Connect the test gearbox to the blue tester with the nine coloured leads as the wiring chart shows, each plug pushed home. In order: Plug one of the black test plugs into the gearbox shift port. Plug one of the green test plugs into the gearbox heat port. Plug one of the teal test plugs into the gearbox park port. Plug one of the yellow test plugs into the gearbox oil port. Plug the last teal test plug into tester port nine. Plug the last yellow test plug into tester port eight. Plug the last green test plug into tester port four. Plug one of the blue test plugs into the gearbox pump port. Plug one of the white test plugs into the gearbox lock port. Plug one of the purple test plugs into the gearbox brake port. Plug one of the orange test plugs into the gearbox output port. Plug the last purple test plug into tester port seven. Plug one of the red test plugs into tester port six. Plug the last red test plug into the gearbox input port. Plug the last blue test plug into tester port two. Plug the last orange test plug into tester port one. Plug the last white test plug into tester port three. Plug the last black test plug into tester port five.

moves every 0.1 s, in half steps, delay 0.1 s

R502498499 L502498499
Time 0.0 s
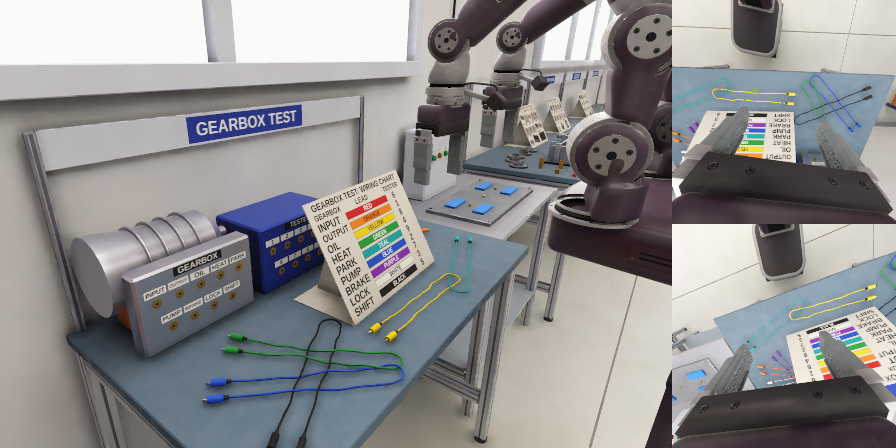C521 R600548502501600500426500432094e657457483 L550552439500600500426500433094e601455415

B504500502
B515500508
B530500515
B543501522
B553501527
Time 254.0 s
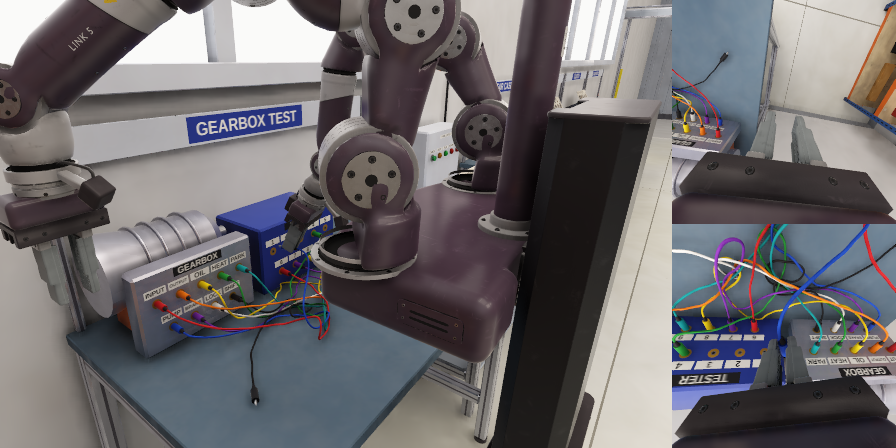C521 R476604477460590518458500409012e516485460 L421568363500600500438500421025e482476365

R533492596500536500500
R521494562503524500500
R510496525
R504498505502504499500
R503498500500502500500
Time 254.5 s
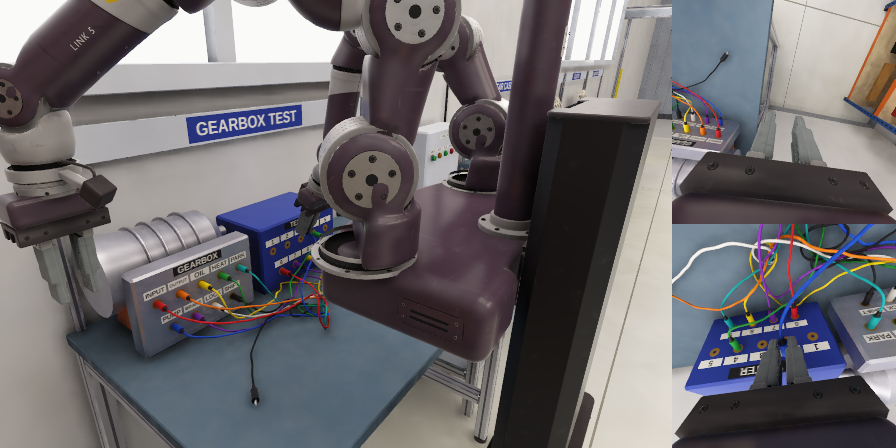C521 R482602496466590527438500421012e520484469 L421568363500600500438500421025e482476365

hold
hold
hold
R497522502
R491544505500502500500
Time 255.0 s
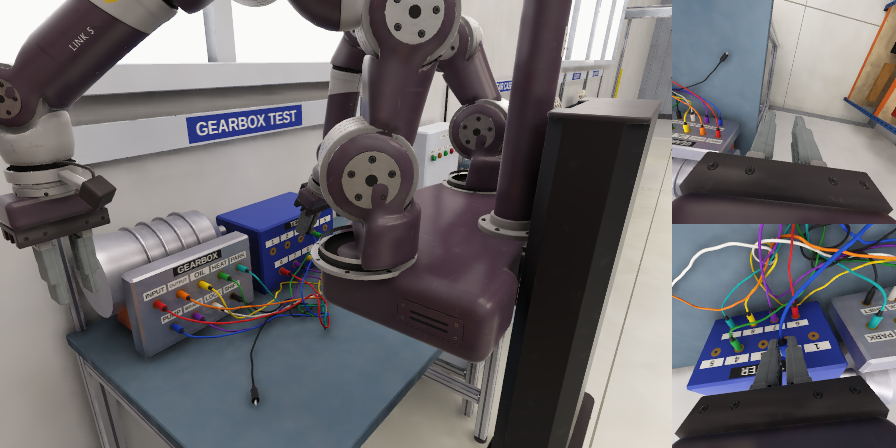C521 R481603496466590527438500422012e519486470 L421568363500600500438500421025e482476365

R488556507
R488552507
R487536510
R489516511
R490502510
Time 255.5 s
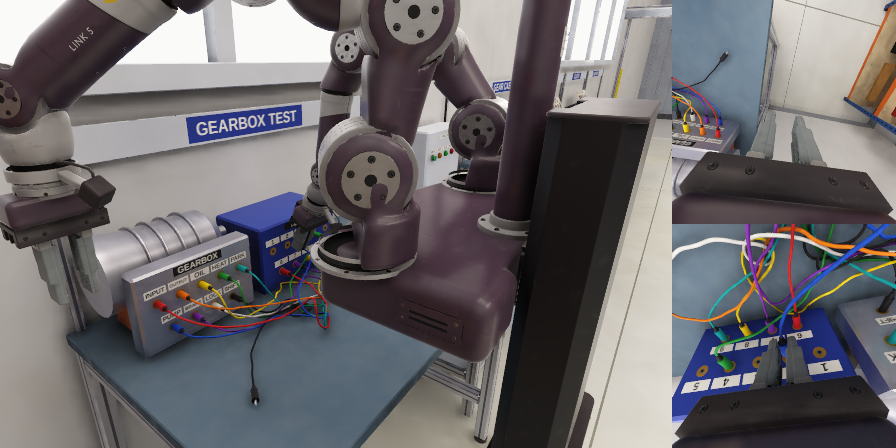C521 R477615499466590527437500422012e513496473 L421568363500600500438500422025e482476365

R492498509
R491498507
R492500506
R495498507
hold
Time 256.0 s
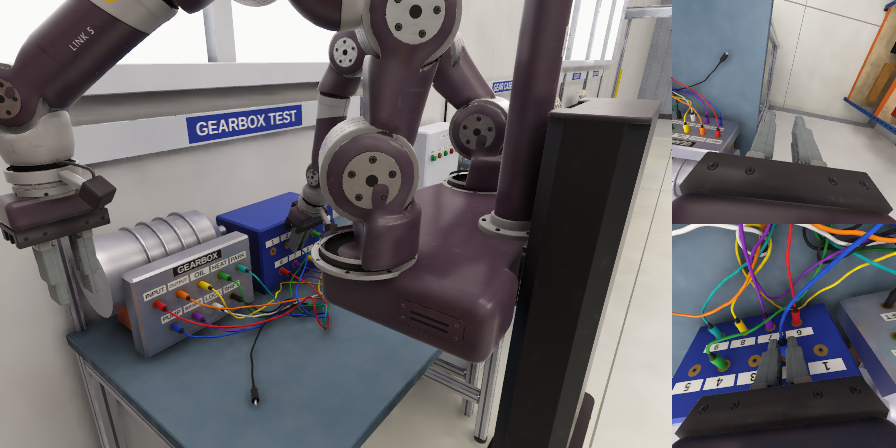C521 R475615500467590527437500422012e513497474 L421568363500600500438500421025e482476365

hold
R493498508500502500500
R490498510
R489498511
R486498514
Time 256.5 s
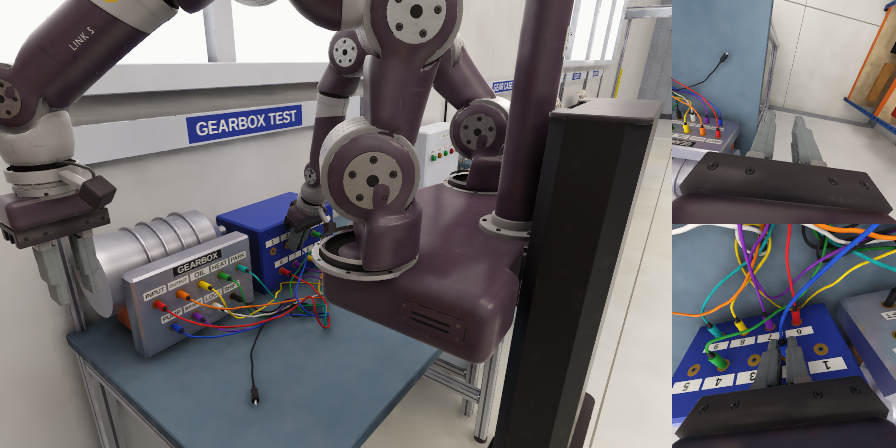C521 R475615501468591526436500423012e512497474 L422568362500600500438500421025e482476365

R486498514
R487498516
hold
hold
hold
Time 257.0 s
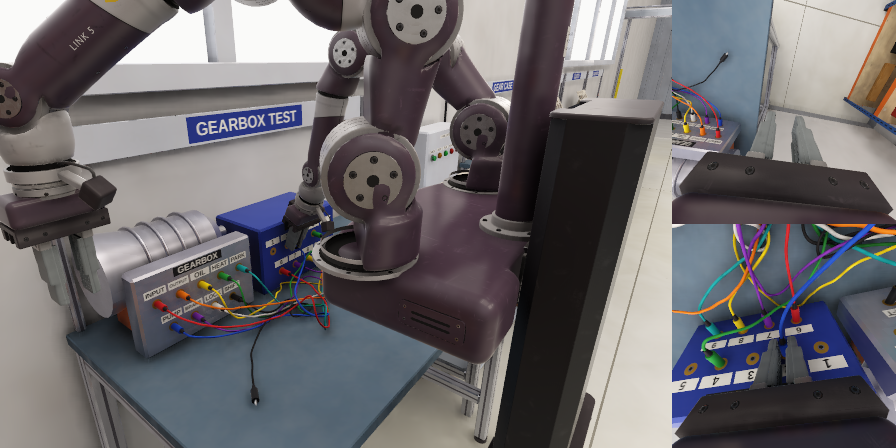C521 R474615501468591526437500423012e512497474 L422568362500600500438500421025e482476365

R500498503
R506498498
hold
R506498498500500500513
hold
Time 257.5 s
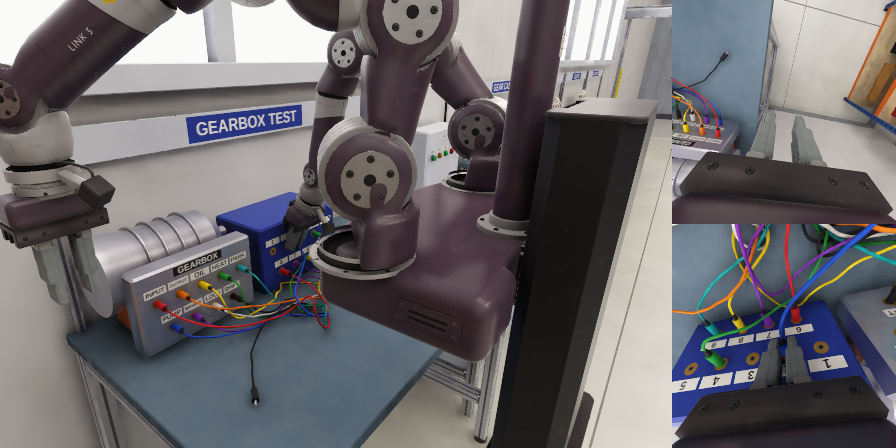C521 R474615501467590527436500423012e513497474 L421568363500600500438500421025e482476365

hold
R504498499
hold
hold
hold
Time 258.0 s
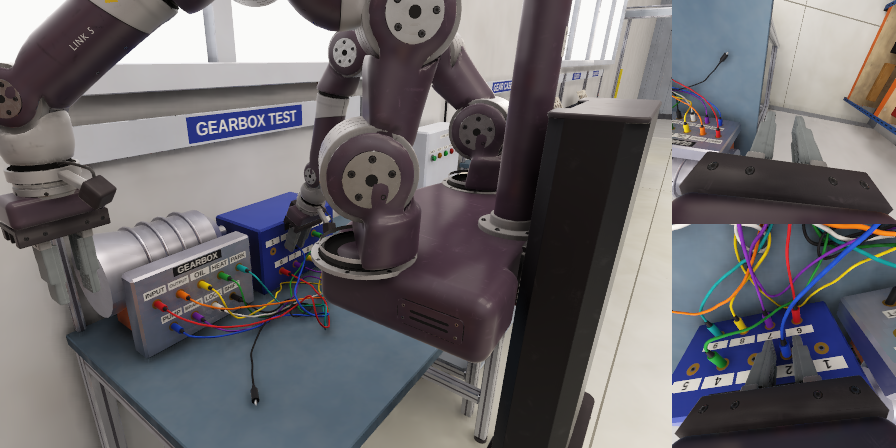C521 R474615501467590527436500423025e513497474 L421568363500600500438500421025e482476365

hold
R520456490500502500500
R538422483500508500500
R546434494499520498500
R547470511498532497500
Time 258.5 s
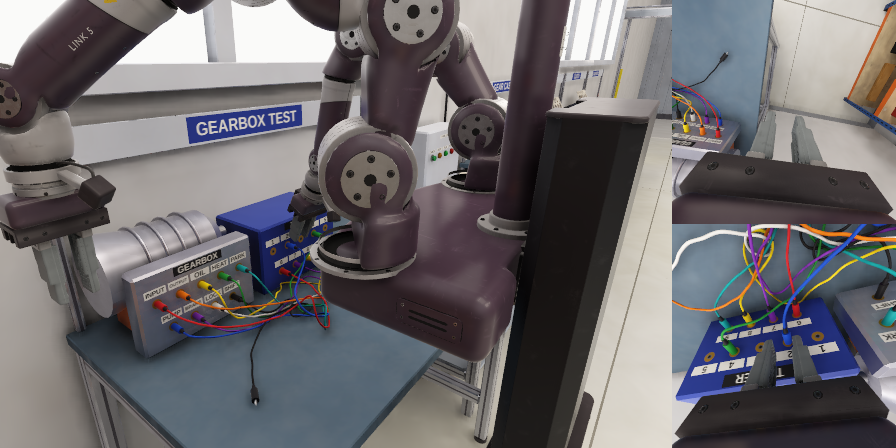C521 R479605499468590529433500425025e516489471 L421568363500600500438500421025e482476365

R543494522496538495500
R539500528495540497500
R539502528495540497500
R541502526496540498500
R543502522498540497500
